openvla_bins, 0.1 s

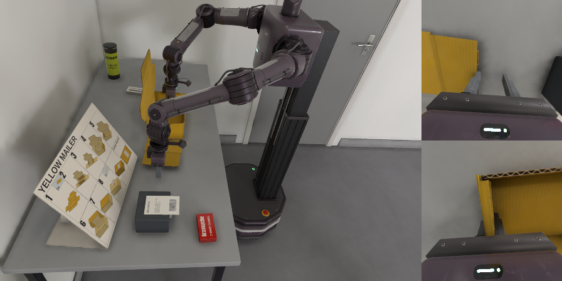R -215 -193 1478, -11 76 64, 1 65 -76, 9. L -206 118 1104, -11 74 66, 1 66 -75, 49. Base. Camera 855, 11 -76 -64

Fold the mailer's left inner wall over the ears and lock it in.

128 128 128 128 128 128 18 129 118 127 141 129 129 115 128 128 128
